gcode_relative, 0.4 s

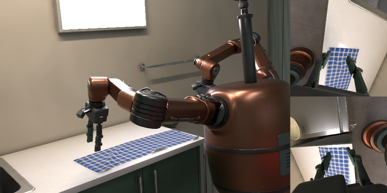R 414 -102 1048, 33 0 -94, -94 -11 -33, 62. L 427 559 1052, 32 -1 -95, 95 -7 32, 63. Camera -758 1188 1494, 77 -60 -19, -62 -78 -7

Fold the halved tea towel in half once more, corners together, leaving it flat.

T1 G91 G1 X0.6 Y15.5 Z-12.3 A-5.2 B3.4 C22.0 S57.7
T2 G91 G1 X49.2 Y-96.2 Z0.1 A1.8 B4.7 C-15.7 S57.9
